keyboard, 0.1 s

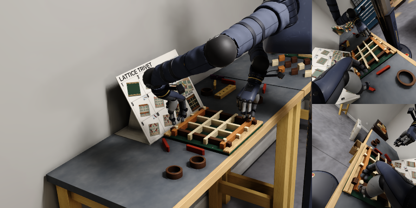R 345 813 1720, 0 100 0, -63 0 -77, 23, tips 15 28 124, 23 65 126, 6 66 125, -10 40 66, -21 39 60. L 37 724 1532, 0 100 0, -63 0 -78, 23, tips 15 -28 124, 24 -66 126, 6 -66 126, -10 -40 66, -21 -39 59. Base. Camera 866, -2 39 92, 100 6 0

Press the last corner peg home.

R> f1 x1
